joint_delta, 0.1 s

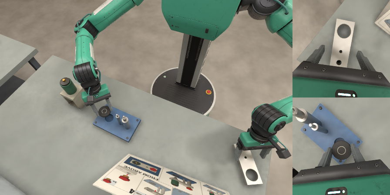R joints 53 43 -52 98 -113 83 -7, 648 -219 74, 22 27 -94, 77 -63 0, 53. L joints 44 64 -51 113 -129 87 72, 564 410 56, 31 19 -93, 51 -86 0, 92. Torso joints 605. Base. Camera 867 151 776, -44 -27 -85, -45 89 -5

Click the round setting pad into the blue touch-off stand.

R499488494493491495503490 B500500500
